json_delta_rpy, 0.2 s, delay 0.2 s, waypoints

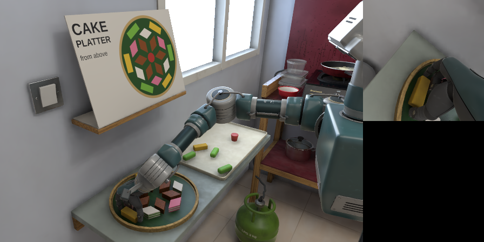R 623 86 27, 0 0 -100, 96 -26 0, 49, tips 15 3 125, 15 90 126, 6 44 72, -10 40 63, -21 39 57. Base. Camera 238 673 666, 31 -85 -42, -94 -34 1

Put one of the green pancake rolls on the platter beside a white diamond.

{"arm": {"position": {"x": 0.8, "y": 0.3, "z": 6.8}, "rotation": {"roll": -0.1, "pitch": -0.1, "yaw": -0.5}, "thumb": {"thumb_x": 0.0, "thumb_y": 0.1, "thumb_z": 0.0}, "index": {"index_x": 0.0, "index_y": 0.2, "index_z": 0.0}, "middle": {"middle_x": 0.0, "middle_y": -0.2, "middle_z": 1.8}, "ring": {"ring_x": 0.0, "ring_y": -0.1, "ring_z": 2.1}, "little": {"little_x": 0.1, "little_y": 0.1, "little_z": 2.2}}, "base": {"forward": -0.1, "left": 0.2, "turn_left": 0.0}}
